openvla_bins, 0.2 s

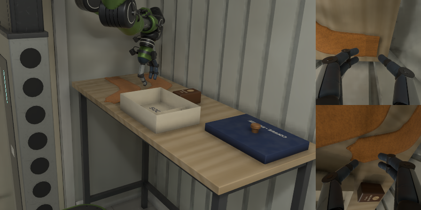R -39 -112 1559, 9 85 52, 50 -49 72, 45, tips 0 -32 145, 12 30 147, -12 30 147. L -53 -226 1843, -3 94 34, -49 -31 81, 44, tips 0 32 145, 12 -30 147, -12 -30 147. Base. Camera 497, 3 -94 -34

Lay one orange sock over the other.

128 136 133 118 122 131 91 128 128 128 128 128 128 128 128 128 128 139 131 128 128 128 90 128 128 128 128 128 128 128 128 128 128 128 128
